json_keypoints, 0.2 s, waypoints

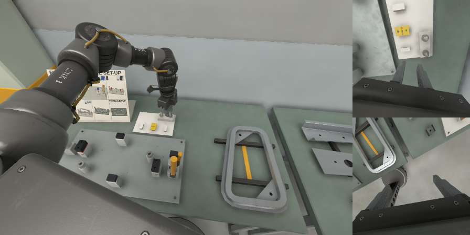R 343 -456 401, 0 0 -100, 0 -100 0, 110. L 598 265 135, -1 -1 -100, 100 -9 -1, 30. Base. Head 22 50. Camera 122 29 720, 60 24 -77, 38 -93 0
{"right": {"points": [343.0, -456.2, 521.2, 343.0, -391.2, 401.2, 343.0, -521.2, 401.2]}, "left": {"points": [599.3, 266.6, 255.4, 623.3, 263.1, 135.3, 573.7, 267.5, 135.5]}, "base": [0.0, 0.0, 0.000], "head": [0.386, 0.871]}

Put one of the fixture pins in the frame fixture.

{"right": {"points": [343.2, -456.4, 521.2, 343.2, -391.4, 401.2, 343.2, -521.4, 401.2]}, "left": {"points": [639.9, 274.6, 247.8, 664.4, 270.8, 127.7, 615.1, 277.7, 127.8]}, "base": [0.1, 0.0, -0.001], "head": [0.384, 0.871]}
